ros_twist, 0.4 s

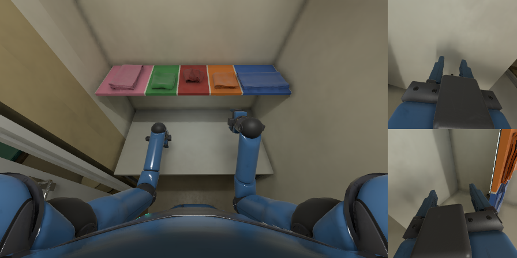R 539 -201 1176, 74 0 -67, 67 -1 74, 80. L 545 189 909, 17 0 -99, -98 -3 -17, 40. Base. Head 0 54. Camera 103 0 1694, 58 0 -81, 0 -100 0

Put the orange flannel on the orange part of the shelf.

right_twist: {linear: {x: 0.024, y: -0.013, z: 0.068}, angular: {x: 0.40, y: -0.02, z: -0.25}}
right_gripper: {position: 0.062}
left_twist: {linear: {x: 0.000, y: 0.000, z: 0.000}, angular: {x: 0.00, y: 0.00, z: 0.00}}
left_gripper: {position: 0.040}
cmd_vel: {linear: {x: 0.000, y: 0.000}, angular: {z: 0.000}}
head: {pan: 0.00, tilt: 0.00}
